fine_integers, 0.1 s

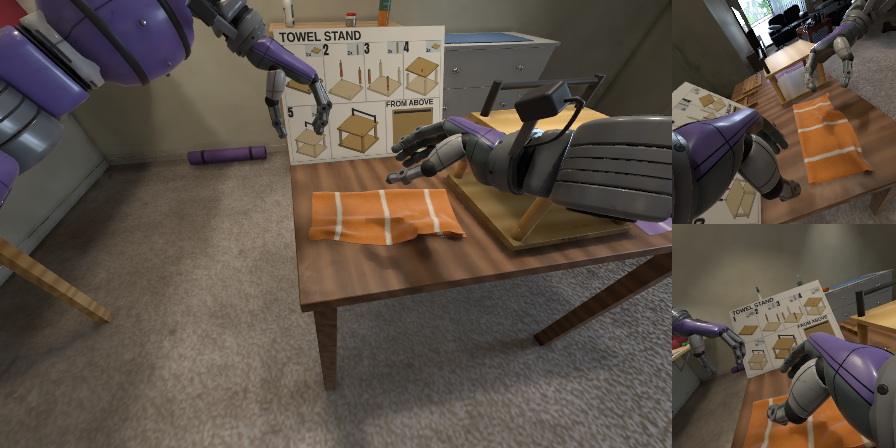R 556 36 151, 5 81 -58, 99 2 12, 49, tips 15 15 124, 21 79 125, 4 79 125, -13 80 122. L 612 220 155, -11 -8 -99, -55 83 0, 50, tips 15 -14 125, 21 -79 126, 4 -79 125, -13 -80 122. Base. Head 18 45. Camera 220 25 344, 67 22 -71, 31 -95 0
55572,3568,15082,-16062,-17522,-9518,4948,1522,1474,12426,2102,7933,12530,409,7911,12510,-1259,7997,12190,61175,22048,15487,8662,-28813,605,4976,1473,-1449,12454,2105,-7914,12555,414,-7935,12529,-1271,-7982,12185,0,0,0,3157,7869

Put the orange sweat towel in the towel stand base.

57316,3857,14425,-17390,-16746,-9086,4963,1531,1447,12428,2100,7947,12531,409,7922,12514,-1257,7996,12193,61563,20805,14989,7873,-28938,685,5025,1456,-1393,12460,2102,-7972,12526,416,-7940,12458,-1267,-7977,12189,11,-11,0,3147,7867
